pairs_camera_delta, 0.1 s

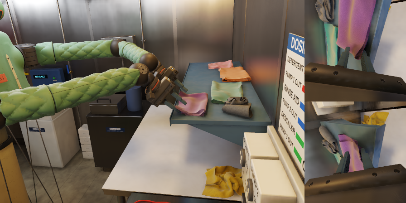R 112 17 990, 79 58 19, -61 73 30, 30. L 138 -41 1142, 74 67 -4, -57 65 50, 30. Base. Camera 1646, -8 -94 -34

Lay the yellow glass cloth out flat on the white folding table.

R: position x=-20 y=+0 z=+1 | L: position x=-17 y=-2 z=+7 | base forward=+0 left=+0 turn_left=+0.0
